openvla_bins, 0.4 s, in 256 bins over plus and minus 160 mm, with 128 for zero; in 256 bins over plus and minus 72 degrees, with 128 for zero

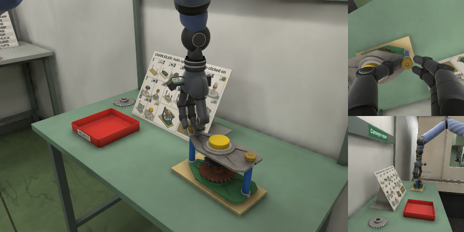R 59 29 869, 1 90 44, -36 -41 84, 33, tips 0 -29 176, 15 27 178, -15 27 178. Base. Camera 562, 0 -90 -44

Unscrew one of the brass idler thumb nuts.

127 128 128 128 195 161 55 128 128 128 128 128 128 128 128 128 128 128 128
